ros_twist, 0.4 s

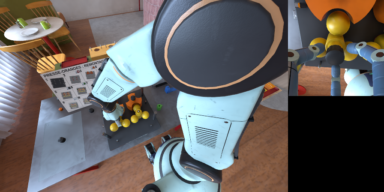R 274 255 937, 0 0 -100, -41 -91 0, 45, tips 0 -31 147, 26 15 146, -26 15 146. Base. Camera 38 183 1489, 49 -21 -85, -38 -92 0

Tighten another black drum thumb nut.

twist: {linear: {x: -0.001, y: 0.004, z: 0.000}, angular: {x: -0.01, y: -0.02, z: 0.59}}
gripper: {position: 0.045}
thumb: {thumb_x: 0.000, thumb_y: 0.000, thumb_z: 0.000}
index: {index_x: 0.000, index_y: 0.000, index_z: 0.000}
middle: {middle_x: 0.000, middle_y: 0.000, middle_z: 0.000}
cmd_vel: {linear: {x: 0.000, y: 0.000}, angular: {z: 0.000}}
